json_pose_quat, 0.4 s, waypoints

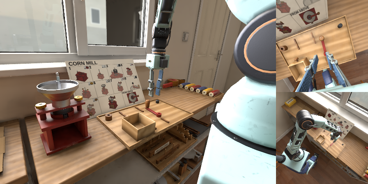R 376 -303 137, 0 0 -100, -38 -92 0, 33. Base. Camera 101 312 358, 49 -81 -32, -84 -53 5
{"arm": {"position": [0.376, -0.303, 0.137], "rotation": [0.002, -0.981, 0.195, 0.000], "gripper": 0.033}, "base": [0.000, 0.000, 0.000]}

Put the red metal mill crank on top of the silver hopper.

{"arm": {"position": [0.370, -0.316, 0.085], "rotation": [0.000, -0.981, 0.195, -0.001]}}
